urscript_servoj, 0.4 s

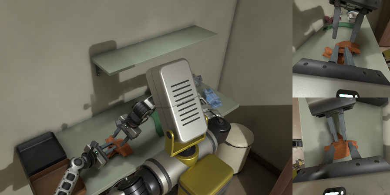R joints 95 21 -84 120 -106 72 2, 372 67 84, 32 43 -84, 92 9 39, 44. L joints 45 72 -58 124 136 -32 87, 380 102 60, 20 -94 -28, -91 -8 -40, 17. Torso joints 223. Base. Camera -303 468 917, 61 -52 -60, -65 -76 0
servoj([1.6587, 0.3623, -1.4594, 2.0888, -1.8447, 1.2641, 0.0295]) # right
rq_move(153) # right
servoj([0.7778, 1.2566, -1.0137, 2.1625, 2.3753, -0.5549, 1.5158]) # left
rq_move(214) # left
set_torso([0.223])
set_base([0.000, 0.000, 0.0000])

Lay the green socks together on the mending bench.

servoj([1.7508, 0.3767, -1.4061, 1.9967, -1.5581, 1.4424, -0.1363]) # right
rq_move(144) # right
servoj([0.7783, 1.2565, -1.0143, 2.1630, 2.3741, -0.5543, 1.5171]) # left
